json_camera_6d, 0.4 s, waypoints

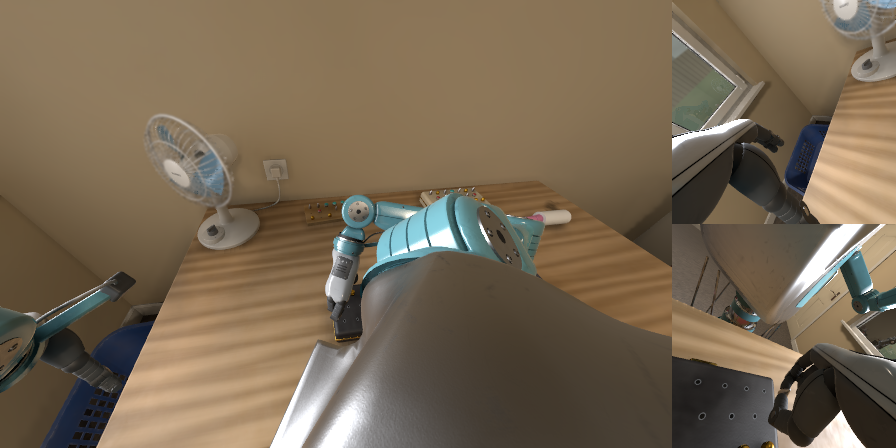R 12 189 509, -3 78 62, -41 56 -72, 1, tips 18 34 106, 19 57 108, 7 45 63. L -335 184 298, 0 75 67, 93 25 -28, 96, tips 15 12 123, 21 -106 124, 4 -106 125. Base. Head -68 42. Camera 561, 0 -75 -67
{"right": {"position": [0.012, 0.189, 0.509], "rotation": [0.912, 0.275, -0.306, -0.410, 0.561, -0.719], "gripper": 0.001, "thumb": [0.018, 0.034, 0.106], "index": [0.019, 0.057, 0.108], "middle": [0.007, 0.045, 0.063]}, "left": {"position": [-0.335, 0.184, 0.298], "rotation": [0.377, -0.617, 0.691, 0.926, 0.250, -0.283], "gripper": 0.096, "thumb": [0.015, 0.012, 0.123], "index": [0.021, -0.106, 0.124], "middle": [0.004, -0.106, 0.125]}, "base": [0.000, 0.000, 0.000], "head": [-1.182, 0.730]}

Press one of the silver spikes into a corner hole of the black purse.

{"right": {"position": [0.014, 0.207, 0.501], "rotation": [0.961, 0.186, -0.204, -0.276, 0.596, -0.754], "gripper": 0.000, "thumb": [0.018, 0.039, 0.104], "index": [0.020, 0.052, 0.105], "middle": [0.007, 0.045, 0.063]}, "left": {"position": [-0.335, 0.184, 0.298], "rotation": [0.378, -0.617, 0.691, 0.926, 0.248, -0.285], "gripper": 0.096, "thumb": [0.015, 0.012, 0.123], "index": [0.021, -0.106, 0.124], "middle": [0.004, -0.106, 0.125]}, "base": [0.000, 0.000, 0.000], "head": [-1.180, 0.731]}
